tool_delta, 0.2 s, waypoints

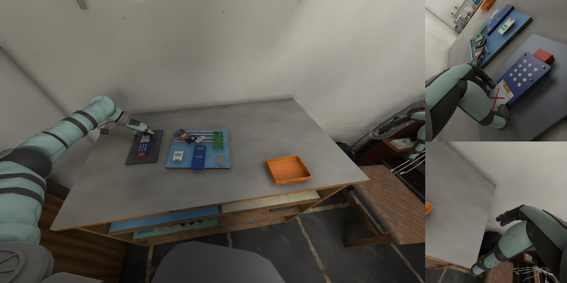R 482 291 247, 0 100 0, 15 0 99, 81, tips 13 -10 103, 18 89 104, 3 90 105. L -321 489 447, 0 100 0, -100 0 -9, 22, tips 13 -14 91, 14 -61 91, 5 -37 61. Base. Head 8 41. Camera 509, -2 75 66, 100 2 0

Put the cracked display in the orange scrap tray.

R500500500 L500500497500500500484t501495499i501504499m500500497 B500500500
